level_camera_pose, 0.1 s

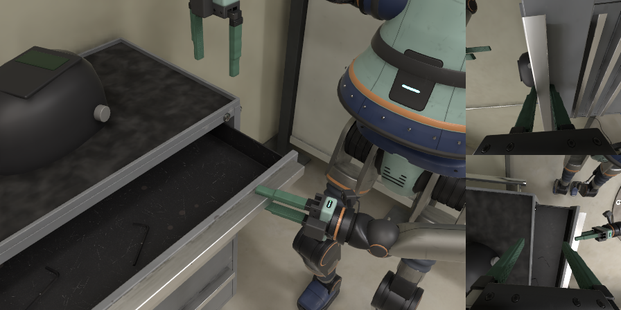R -29 389 706, 0 100 0, 74 0 -68, 80. L 59 602 560, -91 0 42, 0 100 0, 24. Camera 1518, 0 66 75, 100 -1 0
R493597427500600500574500432080 L515651390409500542500600500024

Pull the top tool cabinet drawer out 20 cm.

R493597426 L516651389409500542500600500000
